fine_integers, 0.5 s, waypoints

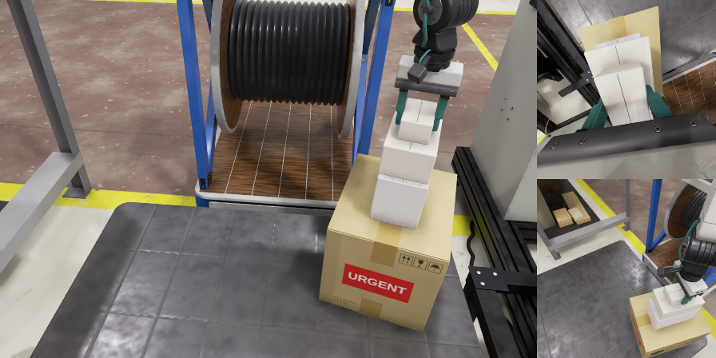R 599 295 608, 0 0 -100, -26 -96 0, 60. Camera 1382 76 1049, -78 -8 -62, -10 99 0
59924,29534,60751,-31114,4164,49,5991

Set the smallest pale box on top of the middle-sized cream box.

59909,29443,61928,-31138,4157,73,10992
